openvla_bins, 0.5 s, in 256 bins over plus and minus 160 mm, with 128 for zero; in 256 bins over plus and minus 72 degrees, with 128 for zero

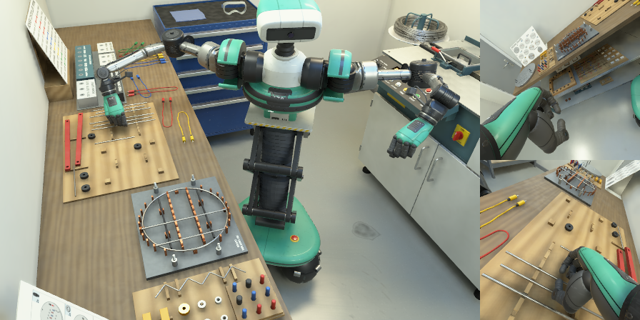R -489 -158 1683, 11 61 78, 32 72 -61, 4, tips 18 33 106, 18 61 108, 7 43 74, -10 41 66, -22 39 59. L 505 -11 1257, -2 78 62, 86 -30 41, 5, tips 18 -32 106, 18 -61 108, 6 -44 74, -10 -41 66, -22 -39 59. Base. Camera 965, 1 -78 -63

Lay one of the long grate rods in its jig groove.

127 136 137 130 129 127 10 128 128 128 128 128 128 128 128 128 128 128 128 128 128 128 128 128 128 128 128 128 15 128 128 128 128 128 128 128 128 128 128 128 128 128 128 128 128 128 128
